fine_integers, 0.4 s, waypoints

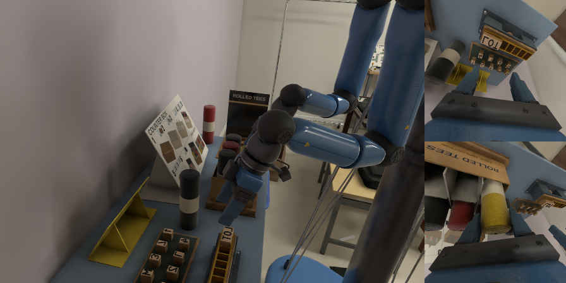R 376 117 202, 44 29 -85, -56 83 0, 60. L 386 399 205, 37 12 -92, -31 95 0, 68. Camera 291 915 626, 23 -87 -44, -96 -28 6
37605,11650,20219,-7649,24846,2137,6008,38594,39917,20467,-4366,27088,916,6822

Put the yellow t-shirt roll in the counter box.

37726,11702,18009,-7650,24845,2143,4529,38587,39926,20464,-4365,27088,915,6822
